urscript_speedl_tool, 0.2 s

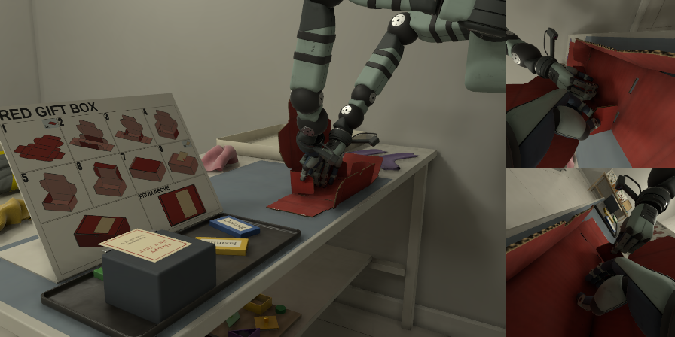R 207 329 1219, -9 100 3, -66 -3 -75, 27, tips 13 24 102, 17 61 104, 3 67 105, -10 68 102. L 132 292 1131, -36 90 25, -54 2 -84, 0, tips 12 -35 102, 14 -44 104, 6 -38 53, -8 -36 47. Base. Camera 1123, 0 23 97, 100 -1 0

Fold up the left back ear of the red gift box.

speedl(in_tool([0.000, 0.000, 0.000, 0.00, 0.00, 0.00]), a=5) # right
rq_move(121) # right
set_thumb([0.000, 0.000, 0.000]) # right
set_index([0.000, 0.000, 0.000]) # right
set_middle([0.000, 0.000, 0.000]) # right
set_ring([0.000, 0.000, 0.000]) # right
speedl(in_tool([0.001, -0.002, -0.001, 0.00, 0.00, 0.00]), a=5) # left
rq_move(255) # left
set_thumb([0.000, 0.000, 0.000]) # left
set_index([0.000, 0.000, 0.000]) # left
set_middle([0.000, 0.000, 0.000]) # left
set_ring([0.000, 0.000, 0.000]) # left
set_base([0.000, 0.000, 0.00])
